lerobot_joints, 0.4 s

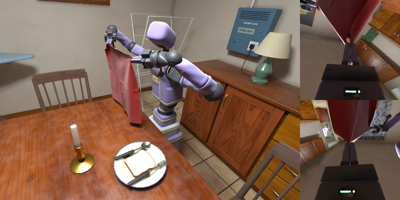R joints 141 83 -96 104 -32 65 -36, 341 -191 400, 40 86 -31, -91 42 0, 2. L joints 120 87 -73 122 134 -45 -171, 338 153 400, 55 -81 -20, 69 57 -45, 2. Torso joints 272. Camera 623 753 596, -46 -73 -51, -86 50 6
{"right_j1.pos": 141.1, "right_j2.pos": 83.5, "right_j3.pos": -95.8, "right_j4.pos": 103.9, "right_j5.pos": -32.1, "right_j6.pos": 65.0, "right_j7.pos": -35.7, "right_grip.pos": 2, "left_j1.pos": 120.0, "left_j2.pos": 87.5, "left_j3.pos": -73.4, "left_j4.pos": 121.8, "left_j5.pos": 134.4, "left_j6.pos": -45.2, "left_j7.pos": -170.9, "left_grip.pos": 2, "t1.pos": 271.7}

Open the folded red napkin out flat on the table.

{"right_j1.pos": 142.3, "right_j2.pos": 84.6, "right_j3.pos": -94.6, "right_j4.pos": 104.1, "right_j5.pos": -30.5, "right_j6.pos": 66.4, "right_j7.pos": -35.0, "right_grip.pos": 0, "left_j1.pos": 94.7, "left_j2.pos": 85.4, "left_j3.pos": -43.4, "left_j4.pos": 119.3, "left_j5.pos": 135.5, "left_j6.pos": -52.2, "left_j7.pos": -174.2, "left_grip.pos": 0, "t1.pos": 271.3}
